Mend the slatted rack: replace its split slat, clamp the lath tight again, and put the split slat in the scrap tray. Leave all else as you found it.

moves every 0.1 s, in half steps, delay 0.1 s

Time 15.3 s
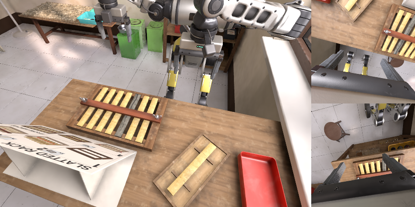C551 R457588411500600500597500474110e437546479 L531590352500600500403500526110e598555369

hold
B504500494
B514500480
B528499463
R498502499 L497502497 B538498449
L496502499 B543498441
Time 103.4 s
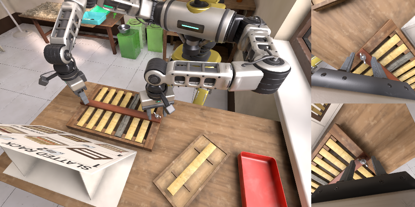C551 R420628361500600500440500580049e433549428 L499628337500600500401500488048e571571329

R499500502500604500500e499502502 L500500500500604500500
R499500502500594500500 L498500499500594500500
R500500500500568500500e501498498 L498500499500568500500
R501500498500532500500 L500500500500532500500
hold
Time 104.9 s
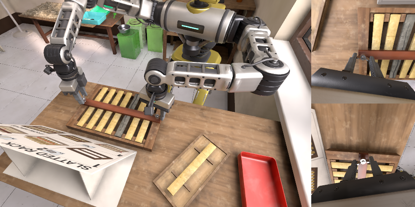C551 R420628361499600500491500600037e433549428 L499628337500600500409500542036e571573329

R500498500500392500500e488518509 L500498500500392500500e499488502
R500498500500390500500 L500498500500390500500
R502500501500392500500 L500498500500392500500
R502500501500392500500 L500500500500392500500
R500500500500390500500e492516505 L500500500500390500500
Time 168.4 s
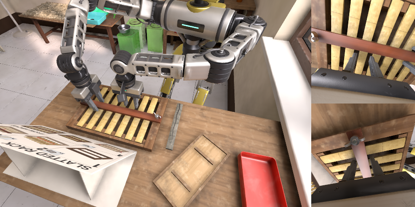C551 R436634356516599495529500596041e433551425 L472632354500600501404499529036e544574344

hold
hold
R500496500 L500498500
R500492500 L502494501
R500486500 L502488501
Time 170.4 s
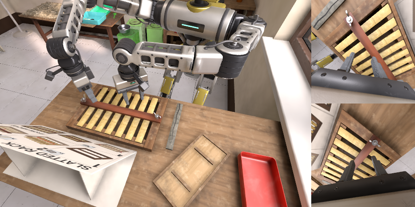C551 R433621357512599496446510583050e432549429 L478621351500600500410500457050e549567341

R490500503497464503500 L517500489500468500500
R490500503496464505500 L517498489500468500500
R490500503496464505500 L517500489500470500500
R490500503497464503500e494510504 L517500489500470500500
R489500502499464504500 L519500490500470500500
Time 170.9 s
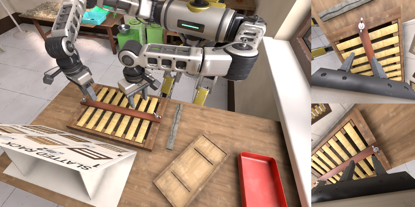C551 R431621358509600497420510559050e431550430 L482621348500600500426500433050e553567338

R488502504499464504500 L519500488500470500500
R489500502497464503500 L519500488500470500500
R488500504497464503500 L519500488500470500500
R488500504499464504500 L517500489500470500500
R490502503499464504500 L517500489501470498500
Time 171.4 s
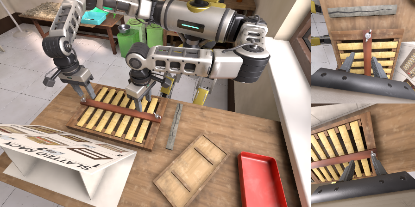C551 R427621359507600497404508528050e430552431 L487621345500600500449500414050e559566335

R490502503499464502500 L517500489501470498500
R490500505499464502500e494510504 L517498489500468500500
R489498502499464504500 L519498490500470500500
R489498502499464504500 L519500490500470500500
R490498503499464504500 L517500489500470500500
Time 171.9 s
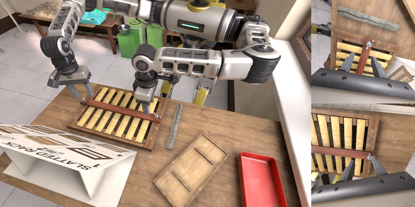C551 R424621360505600498400505493050e429553431 L492620342500600500476500403050e563565333

R490500503499464502500 L514500490500470500500
R492500504499464502500 L513500492500470500500
R493502502499464502500 L513500492500470500500
R493500502499464504500 L513500492500468500500
R493502502499464504500e503492499 L512502491500468500500
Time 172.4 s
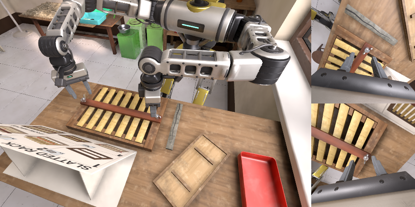C551 R422621360503600499409502459050e429554432 L496620339500600500506500400050e568565331

R495502502501464503500 L511502493500470500500
R495502502501462503500 L509502493500470500500
R495502502499462502500 L508504495500470500500
R495504502499464502500 L506504496500470500500
R496504501501464503500 L504504495500470500500
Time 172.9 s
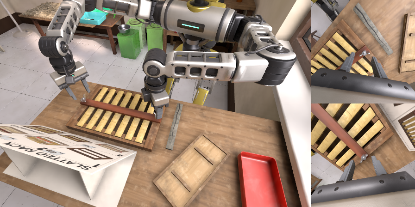C551 R421622361501600499429500429050e429553432 L499621337500600500535500406050e571565330

R496506501501464503500 L503504497501470498500
R498506499501464503500 L503504499501470498500e499492502
R500506500501464503500 L500504500500470500500
R502504501500464500500 L499504502499470502500
R500502500500464500500e503494499 L501506503500470500500
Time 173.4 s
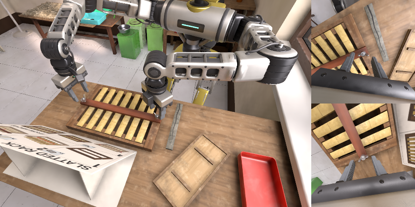C551 R420623361499600500458500409050e429554431 L499622337500600500561500420050e571564330

R498502499500464500500 L500504500500468500500
R500502500500466500500 L500504500500472500500
R500510500500480500500 L500510500500484500500
R500516500 L501516498
R500518500 L501518498
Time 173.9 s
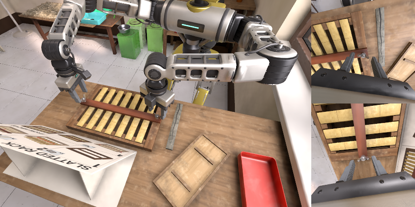C551 R420625361499600500483500401050e429554431 L499624337500600500577500436050e571564330

R500516500500500500500 L500518500
R500514500 L500514500
R500512500 L498512499
hold
hold
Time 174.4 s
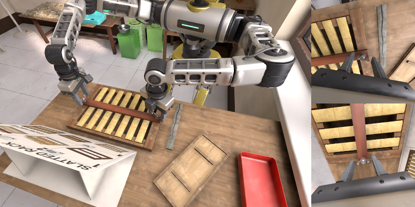C551 R420629361499600500484500401050e429556431 L499629337500600500577500436050e571566330

hold
R500500500500500500484 L500500500500500500484
hold
hold
hold
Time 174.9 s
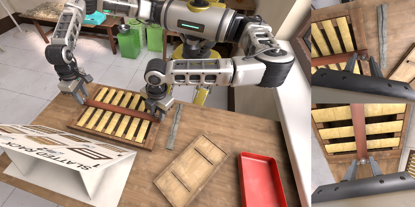C551 R420629361499600500483500401037e429556431 L499629337500600500577500436036e571566330

R500500500500508500500 L500500500500508500497
R500500500500538500497 L500500500500538500500
R500500500500570500500 L502500501500570500500
R500500500500592500500e503494497 L502500501500592500500
R498500499498604499500 L502500501500606500500
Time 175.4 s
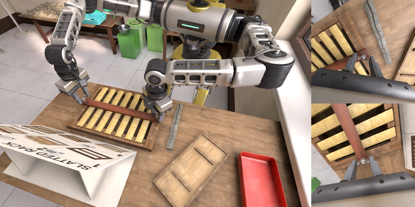C551 R420629361499600500457500410037e429554430 L499629337500600500556500417036e571567330

R498500499498610499500 L500500500500610500500
R500502500499610502500 L500500500500610500500
R500502500499610502500e506488496 L502500501500610500500
R500502500497608501500 L502500501500608500500
R500502500498608499500 L500500500500608500500
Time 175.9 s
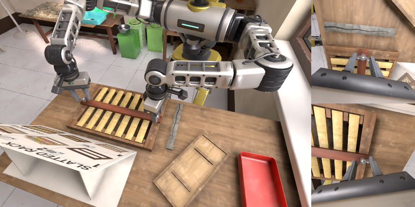C551 R420629361499600500400499490037e431552429 L499629337499600500458500409036e571569329

R499502502500610500500 L500500500500610500500
R499500502500610500500 L500500500500610500500
R500500500499610502500e510488495 L500502500500610500500
R500500500499610502500 L500502500500610500500
R500500500498606499500e503498499 L500502500500606500500e500498500
